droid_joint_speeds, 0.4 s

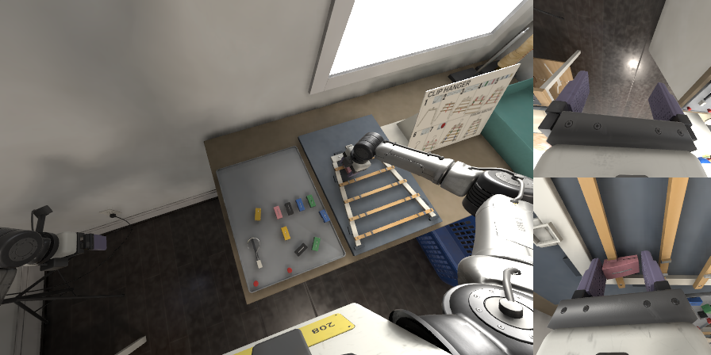R joints 34 62 -66 87 65 -63 -65, 433 -453 42, 1 0 -100, -100 -2 -1, 56. L joints 3 68 -11 112 67 -91 24, 386 471 211, 0 0 -100, 0 -100 0, 94. Torso joints 516. Base. Head -18 69. Camera 213 -17 800, 35 -11 -93, -31 -95 0

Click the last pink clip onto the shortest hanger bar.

[0.03, 0.08, 0.02, 0.21, -0.01, -0.10, 0.12, 0.40, 0.00, 0.00, 0.00, 0.00, 0.00, 0.00, 0.00, 0.00, 0.000, 0.000, 0.000, 0.000, 0.00, 0.00]
